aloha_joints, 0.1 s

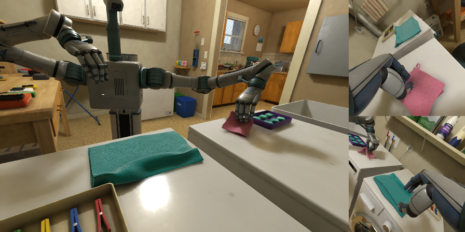R joints 126 52 91 127 88 59 -161, 389 41 203, 8 28 -96, 61 75 27, 36, tips 15 22 122, 21 73 123, 4 73 123, -13 74 120, -28 75 108. L joints 115 108 88 83 -23 -122 -26, 340 575 58, -1 1 -100, -65 76 1, 2, tips 16 -33 120, 21 -50 119, 4 -49 124, -13 -48 119, -27 -50 106. Torso joints 665. Camera 936 249 284, -93 8 -35, 6 100 5
[2.001, 1.889, 1.530, 1.442, -0.400, -2.127, -0.448, 0.02, 0.016, -0.033, 0.120, 0.021, -0.050, 0.119, 0.004, -0.049, 0.124, -0.013, -0.048, 0.119, -0.027, -0.050, 0.106, 2.191, 0.912, 1.593, 2.223, 1.540, 1.029, -2.804, 0.39, 0.015, 0.022, 0.122, 0.021, 0.073, 0.123, 0.004, 0.073, 0.123, -0.013, 0.074, 0.120, -0.028, 0.075, 0.108, 0.665]

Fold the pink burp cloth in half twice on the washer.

[1.991, 1.863, 1.595, 1.417, -0.352, -2.207, -0.374, 0.00, 0.021, -0.068, 0.101, 0.019, -0.031, 0.109, 0.005, -0.035, 0.116, -0.013, -0.048, 0.119, -0.027, -0.050, 0.106, 2.191, 0.913, 1.593, 2.224, 1.540, 1.029, -2.804, 0.39, 0.015, 0.021, 0.122, 0.021, 0.074, 0.123, 0.004, 0.073, 0.122, -0.013, 0.074, 0.120, -0.028, 0.075, 0.108, 0.665]
